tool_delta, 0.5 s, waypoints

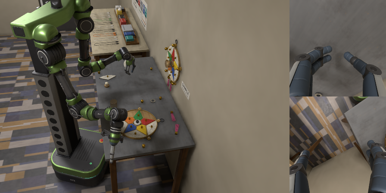R -124 1137 864, 0 100 0, 23 0 97, 126, tips 0 -75 146, 12 74 147, -12 74 147. L -82 1220 1788, 0 100 0, 66 0 76, 27, tips 0 23 145, 12 -21 146, -12 -22 146. Base. Camera 2110, 2 64 77, 100 -4 0

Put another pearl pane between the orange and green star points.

R500500500500500500500t500500500i500500500m500500500 L666633504500501447500t500500500i500500500m500500500 B500500500
